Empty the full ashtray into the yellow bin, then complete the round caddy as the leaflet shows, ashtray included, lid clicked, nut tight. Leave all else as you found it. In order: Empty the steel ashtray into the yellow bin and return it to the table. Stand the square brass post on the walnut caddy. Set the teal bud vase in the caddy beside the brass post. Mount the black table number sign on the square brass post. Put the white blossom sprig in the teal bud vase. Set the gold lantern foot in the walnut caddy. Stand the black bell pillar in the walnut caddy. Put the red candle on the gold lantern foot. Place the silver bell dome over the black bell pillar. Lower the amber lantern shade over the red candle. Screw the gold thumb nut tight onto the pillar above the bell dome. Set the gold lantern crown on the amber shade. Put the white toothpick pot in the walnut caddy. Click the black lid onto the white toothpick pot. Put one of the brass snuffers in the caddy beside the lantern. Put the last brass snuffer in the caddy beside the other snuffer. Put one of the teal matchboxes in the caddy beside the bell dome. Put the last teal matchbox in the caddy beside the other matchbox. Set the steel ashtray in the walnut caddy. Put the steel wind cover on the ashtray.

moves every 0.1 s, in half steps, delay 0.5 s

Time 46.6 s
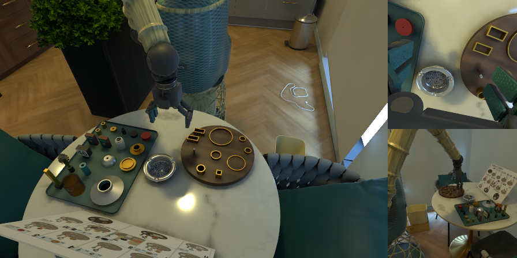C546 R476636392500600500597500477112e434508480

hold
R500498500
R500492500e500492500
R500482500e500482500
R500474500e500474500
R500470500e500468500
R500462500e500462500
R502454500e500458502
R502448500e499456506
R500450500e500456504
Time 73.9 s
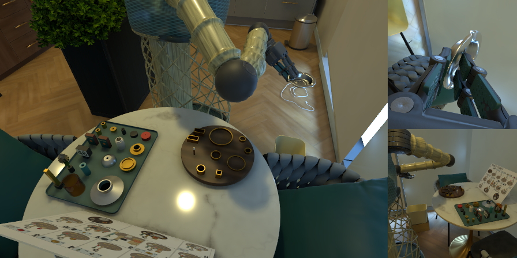C546 R601640464562558446544418463016e526590383

B500500484
B500500473
R498498498 B500500462
B500500452
B500500443
R498500500 B500500435
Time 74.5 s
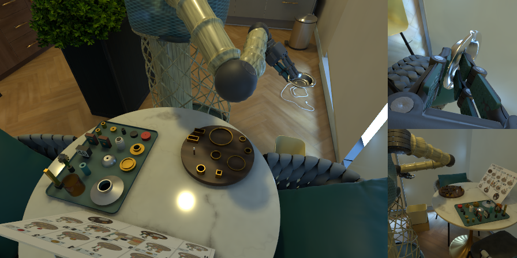C546 R600640463561558446544418462016e522590382

B500500429
B500500425
R500498500500502500500 B500500423
B500500420
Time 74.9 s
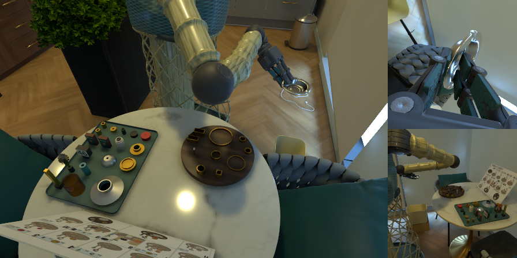C546 R589640450554558439539418457016e498590379

B500500422
R500500502 B500500424
B500500429
B500500435
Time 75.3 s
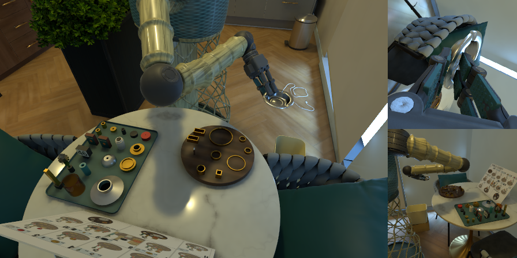C546 R568640433541558430530418451016e470590380

B500500441
B500500450
B500500460
R504500500 B500500470
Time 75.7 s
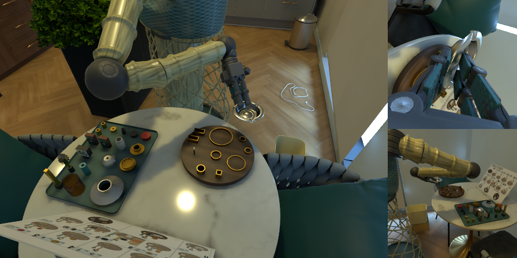C546 R534640417521558421515419444016e423590393

B500500481
hold
R504498500
hold
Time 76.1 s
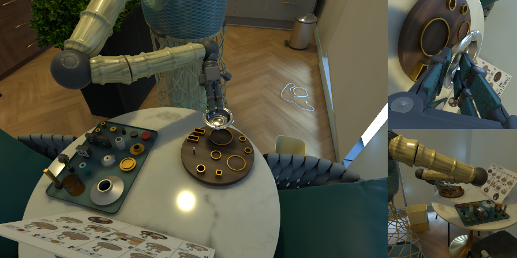C546 R511640412507558419506418442016e399590406

hold
hold
R489500491500502500500
R476500478500506500500
